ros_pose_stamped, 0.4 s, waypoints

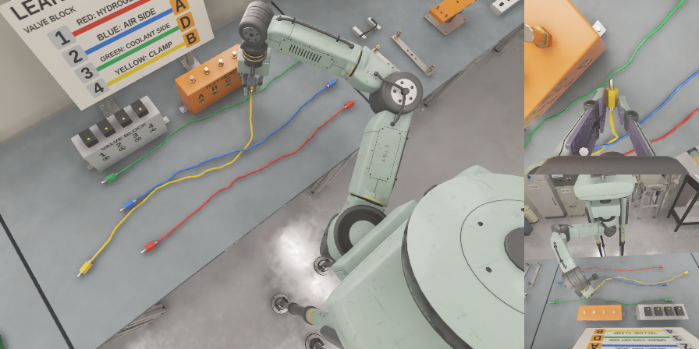R 735 -113 87, 0 0 -100, -70 -72 0, 17. Base. Camera 313 264 902, 22 -26 -94, -63 -78 7
pose: {position: {x: 0.7351, y: -0.1130, z: 0.0867}, orientation: {x: 0.927, y: -0.376, z: -0.001, w: 0.000}}
gripper: {position: 0.0173}
base: {forward: 0.0000, left: 0.0000, turn_left: 0.000}

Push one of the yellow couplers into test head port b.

pose: {position: {x: 0.7401, y: -0.0372, z: 0.0842}, orientation: {x: 0.989, y: -0.149, z: 0.001, w: -0.001}}
gripper: {position: 0.0000}
